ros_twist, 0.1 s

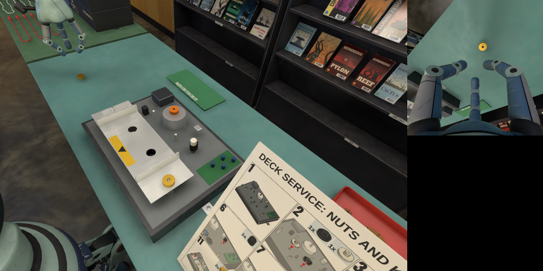R 306 488 931, 0 -1 -100, 95 32 -1, 36, tips 0 -26 147, 23 13 146, -22 13 147. Base. Camera 138 -286 1295, 49 45 -75, 72 -69 6

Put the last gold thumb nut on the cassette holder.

twist: {linear: {x: 0.007, y: 0.069, z: -0.134}, angular: {x: -0.01, y: -0.03, z: 0.68}}
gripper: {position: 0.036}
thumb: {thumb_x: 0.000, thumb_y: 0.000, thumb_z: 0.000}
index: {index_x: 0.000, index_y: 0.000, index_z: 0.000}
middle: {middle_x: 0.000, middle_y: 0.000, middle_z: 0.000}
cmd_vel: {linear: {x: 0.000, y: 0.000}, angular: {z: 0.00}}
